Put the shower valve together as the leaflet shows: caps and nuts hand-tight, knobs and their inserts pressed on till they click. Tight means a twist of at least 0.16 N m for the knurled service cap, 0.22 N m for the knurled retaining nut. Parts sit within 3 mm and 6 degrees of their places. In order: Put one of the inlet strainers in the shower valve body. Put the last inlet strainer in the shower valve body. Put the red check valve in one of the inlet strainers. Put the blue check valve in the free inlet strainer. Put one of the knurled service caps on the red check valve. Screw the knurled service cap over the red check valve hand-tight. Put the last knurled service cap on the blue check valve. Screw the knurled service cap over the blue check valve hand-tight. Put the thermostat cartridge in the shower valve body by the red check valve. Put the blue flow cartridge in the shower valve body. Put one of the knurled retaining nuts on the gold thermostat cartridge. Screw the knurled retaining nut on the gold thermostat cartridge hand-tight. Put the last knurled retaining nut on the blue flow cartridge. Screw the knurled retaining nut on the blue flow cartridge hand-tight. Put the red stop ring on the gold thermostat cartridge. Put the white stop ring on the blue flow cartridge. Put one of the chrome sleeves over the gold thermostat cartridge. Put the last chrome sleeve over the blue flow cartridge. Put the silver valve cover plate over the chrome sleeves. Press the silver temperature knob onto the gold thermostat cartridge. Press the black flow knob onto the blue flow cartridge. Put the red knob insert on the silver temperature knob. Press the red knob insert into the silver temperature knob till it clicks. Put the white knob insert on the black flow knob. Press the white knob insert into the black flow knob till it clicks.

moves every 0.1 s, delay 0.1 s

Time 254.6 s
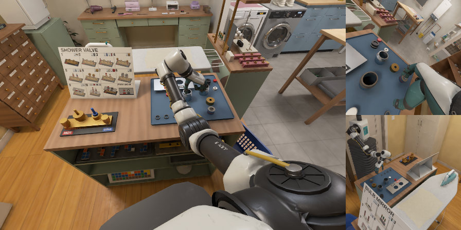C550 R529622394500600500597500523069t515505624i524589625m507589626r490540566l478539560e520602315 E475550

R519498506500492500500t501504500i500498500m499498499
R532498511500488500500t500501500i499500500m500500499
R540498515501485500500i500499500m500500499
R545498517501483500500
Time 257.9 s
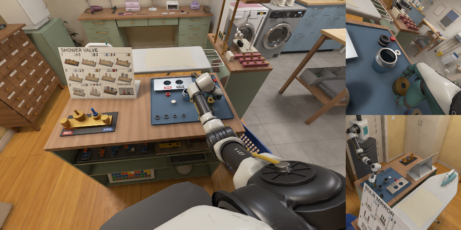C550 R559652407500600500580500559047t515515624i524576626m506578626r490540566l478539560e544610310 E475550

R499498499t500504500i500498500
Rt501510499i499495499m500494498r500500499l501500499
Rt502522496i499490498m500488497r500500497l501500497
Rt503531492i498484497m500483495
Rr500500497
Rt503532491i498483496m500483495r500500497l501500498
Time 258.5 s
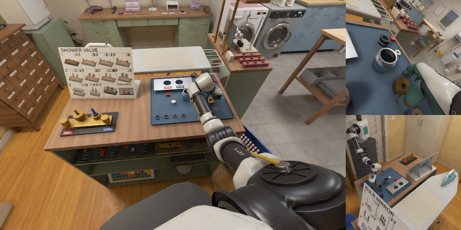C550 R559652407500600500580500559043t515517624i524575625m506576625r490540562l479539557e544610311 E475550

Rl501500498
Rr500500497l500500498
Rr500501497l500500498
hold
R500492499r500501498l500501498
R500481499
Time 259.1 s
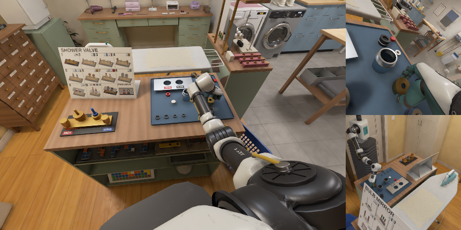C550 R558652407500600500580500559043t515517624i524575625m506576625r490541558l479539554e544610311 E475550

R500466499
R500453499t502532491r500501498l500501498
R500446498
R499445498
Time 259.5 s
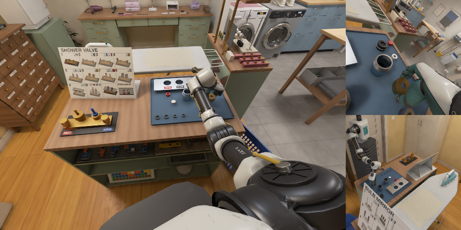C550 R559639407500600501580500559043t515517624i524574625m506576625r490541557l478541552e546608313 E475550

R499453499r499502499
R499464499
R500478499
R500488499
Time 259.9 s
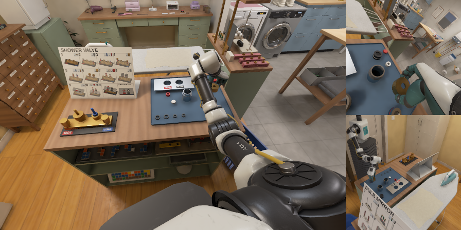C550 R559623407500600501580500559043t515517624i524574625m506576625r490543555l478541551e546604316 E475550

hold
hold
hold
B500500502
B500501509
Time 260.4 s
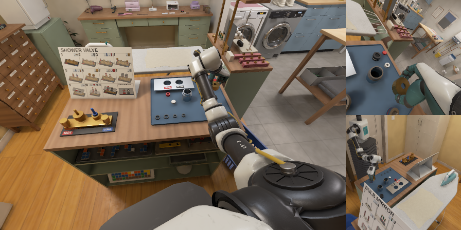C550 R559622407500600500580500559043t515517624i524574625m506576625r490543555l478541551e546603317 E475550

B500502520
B501503531
R498497498 B501504540
B501506549
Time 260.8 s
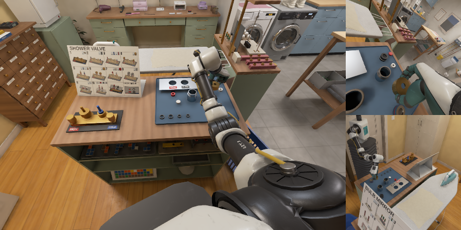C550 R558622407500600501580500559043t515517624i524574625m506576625r490543555l478541551e543603318 E475550

B501507558
B502507565
B502507571
B501508575
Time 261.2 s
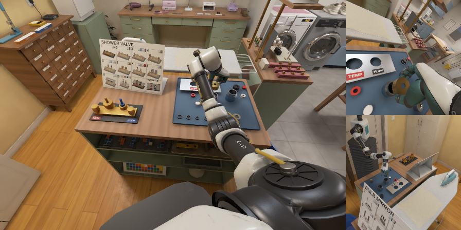C550 R558622407500600500580500559043t515517624i524574625m506576625r490543555l478541551e543603318 E475550

B501509579
B502509579
B502509579
B501508578
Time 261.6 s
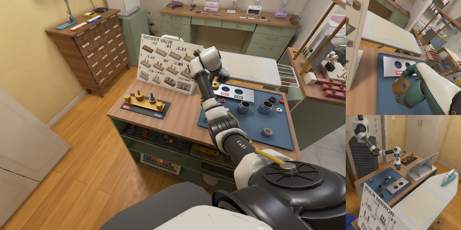C550 R559622406500600500580500559043t515517624i524574625m506576625r490543555l478541551e543603318 E475550

Rt504532491l500501500 B501508576
B501508573
B501507566
B501506560
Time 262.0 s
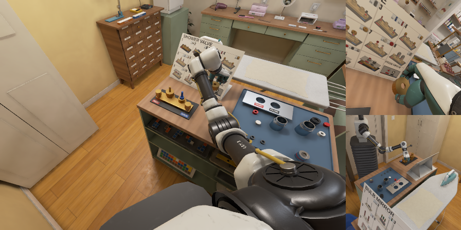C550 R559622406500600500580500559043t515517624i524574625m506576625r489543555l478542551e544603317 E475550

B501506553
B501505543
B501503532
B501502523
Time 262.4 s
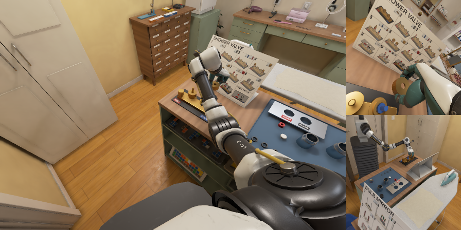C550 R559622406500600500580500559043t516517624i524574625m506576625r489543555l478542551e546603316 E475550

B500501512
hold
hold
hold
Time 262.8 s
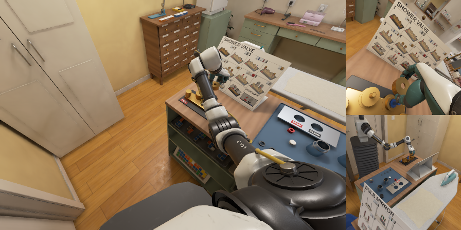C550 R559622406500600500580500559043t516517624i524574625m506576625r489543555l478542551e546603316 E475550

hold
hold
R499498494500496500500
R499498489500492500500
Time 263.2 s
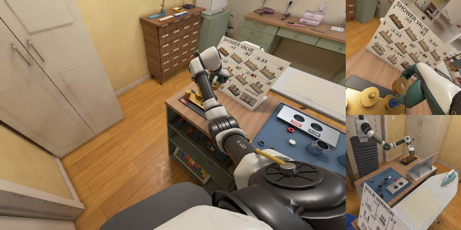C550 R559622406500600500580500560043t516517624i524574625m506576625r489543555l478542551e546604316 E475550

R499498483500488500500
R497497480500485500500
R497497478500484500500
R496498479500484500500
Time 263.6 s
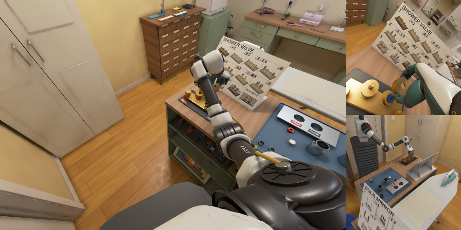C550 R558622400500600500569500573043t516517624i524574625m506576625r489543555l478542551e554609309 E475550

R497500485500489500500
R498503491499493500500
R499504496
R499503498
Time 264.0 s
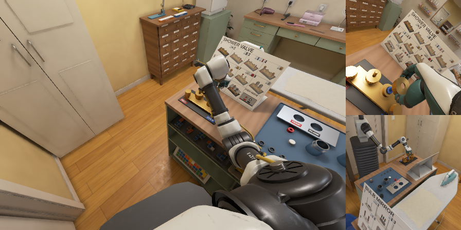C550 R557623396500600500558500582043t516517624i524574625m506576625r489543555l478542551e559612305 E475550

hold
R499499499
hold
hold
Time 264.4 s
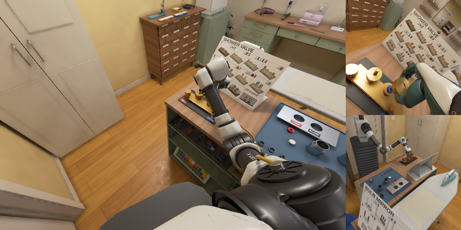C550 R557624395500600500558500582043t516517624i524574625m506576625r489543555l478542551e559612305 E475550

hold
R498506500501500500500
R496514502t502532491m500484496
R497523501
R498525500
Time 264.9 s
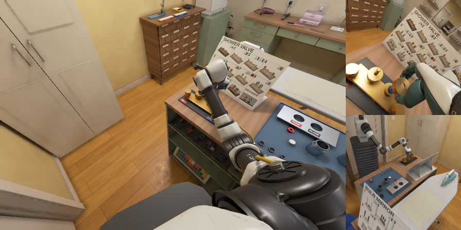C550 R556630396500600500558500582043t515517624i524574625m506576626r489543555l478542551e558613304 E475550

R499526498
R499522499
R500516499
R500511499
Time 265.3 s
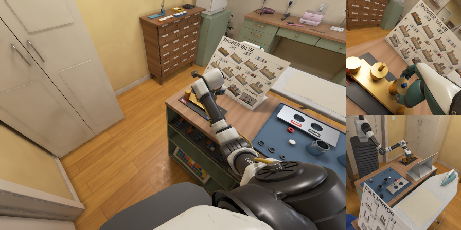C550 R556639396500600500558500582043t515517624i524574625m506576626r489543555l478542551e557616301 E475550

hold
R499501498
hold
hold
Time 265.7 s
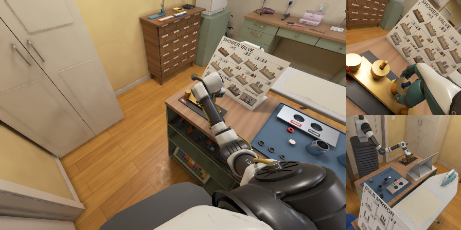C550 R556641397500600501558499582043t515517624i524574625m506576626r489543555l478542551e557616300 E475550

R500499499500519501500
R500499499500539501500
R500499499500551500500
R499499499500552499500
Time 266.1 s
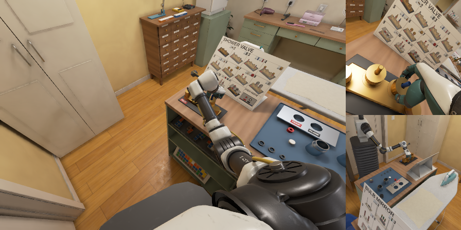C550 R557641397499600501590500544043t515517624i525574625m507576626r489543555l478542551e547614306 E475550

R500499499500552500500
R500499499499550500500
R500499498499545500500
R500499498500539500500
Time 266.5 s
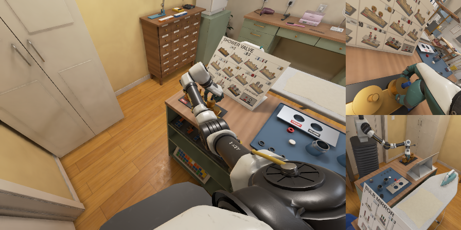C550 R557641397500600500599500487043t514517624i525574625m507576626r489543555l478542551e535601319 E475550

R500499498500533500500
R500499498500521500500
R500499498500509500500
hold
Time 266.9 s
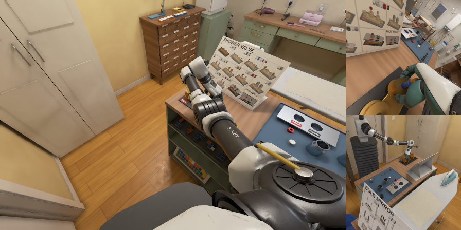C550 R557641396500600500590500457043t514517624i525574625m507576626r489543555l478542551e532589326 E475550

Rt505532490m499484495
hold
R499499498t502517497i499492499m500492498
R499499498500499501500t499500500i501500500m501500500
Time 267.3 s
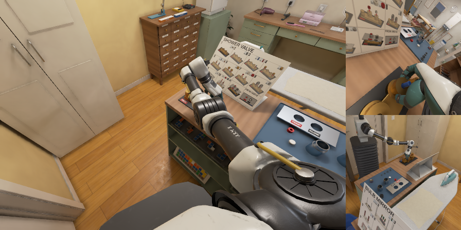C550 R557641396500600500590500457043t515517624i524574625m506576626r489543555l478542551e531589326 E475550

R499499498500498501500t499498500i500502500m501502500
R499499498t499496500i500504500m500504500
R498499498500491500500t499491500i499510500m500510500r500499502l500499501
R499498498501478500500t500492500i499510500r501496504l501498505
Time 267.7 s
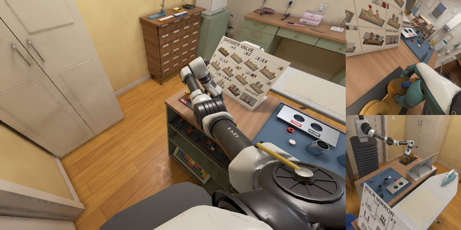C550 R557641396500600500592500461053t514512624i525579625m506581626r490543556l477542551e532591325 E475550

R499498497501468500500t501496500i499505500m500504500r500499505l501499503
R500498497501461500500t501500500r500499503l501498505
R500498499500453499500r500500506l500500503
R501498499500447499500t500501500
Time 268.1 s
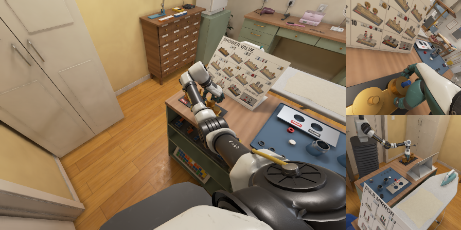C550 R556642396499600500599500511062t515508624i524585625m506585626r490541561l478540556e539607314 E475550

R500498499500442500500r500500505l500500502
R500498498501440500500r500500502
R500498498501439500500
R500498498501439500500l501500501
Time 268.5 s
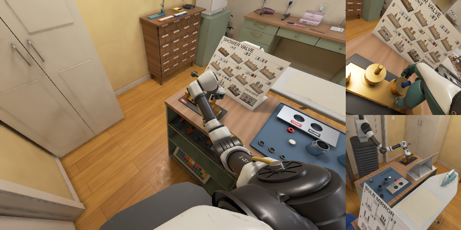C550 R557642396500600500561500579061t515509624i524585625m506585626r490540566l478540558e557616300 E475550

R499498499500439500500
R499498499500440500500
R499497500500445501500l500499501
R500497500500449501500
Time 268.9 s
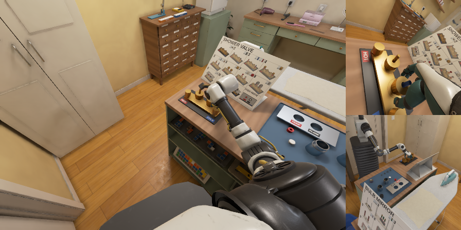C550 R556642396501600500485500599061t515509624i524585625m506585626r490540566l479540559e579610296 E475550

R500498500500452502500
R500498500500453501500
R500498500500455501500
R500497500500455501500
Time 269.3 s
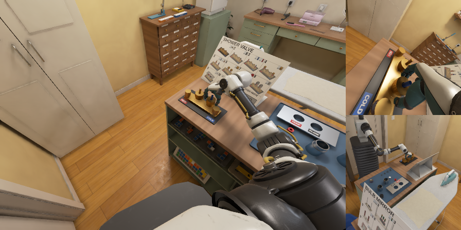C550 R556642396501600500429501571061t515509624i524585625m506585626r490540566l478539560e584601302 E475550

R500497500500454501500
R499497499500460501500t500510500i500491500m500490500
R498497499500475501500t500512500i500488500m500488500
R499498498500489500500t500512500i500488500m500487500
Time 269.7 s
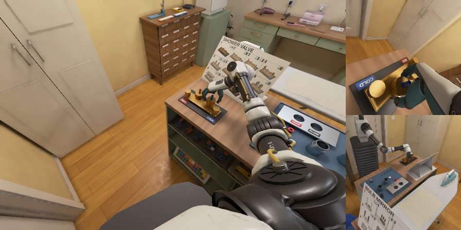C550 R556642396499600500404499527047t515515624i524578626m506578626r490540566l478539560e575595313 E475550

R500498498t500498500i500498500m500497499
R500498497500499500500t500509499i499496499m500496498r500500499l501500499
R500498498500499500500t501522496i499491498m500490496r500500497l501500497
R500498498500506500500t503533492i498485497m500485495
